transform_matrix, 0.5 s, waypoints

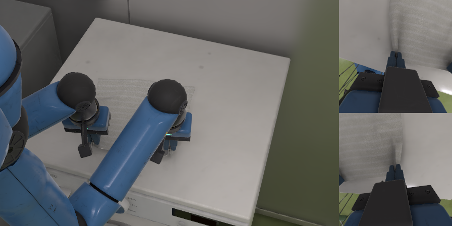R 486 -331 887, 28 6 -96, 22 -98 0, 6. L 447 -155 887, 28 7 -96, 22 -98 0, 6. Camera -246 -562 1820, 65 21 -73, 31 -95 1
right matrix: 0.934 0.221 0.282 0.486 0.212 -0.975 0.061 -0.331 0.289 0.003 -0.957 0.887; gripper: 0.006
left matrix: 0.934 0.222 0.281 0.447 0.211 -0.975 0.066 -0.155 0.289 -0.002 -0.957 0.887; gripper: 0.006

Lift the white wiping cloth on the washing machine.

right matrix: 0.940 0.229 0.252 0.474 0.221 -0.973 0.061 -0.329 0.259 -0.002 -0.966 0.887; gripper: 0.005
left matrix: 0.943 0.221 0.250 0.436 0.213 -0.975 0.057 -0.153 0.257 0.000 -0.967 0.888; gripper: 0.005
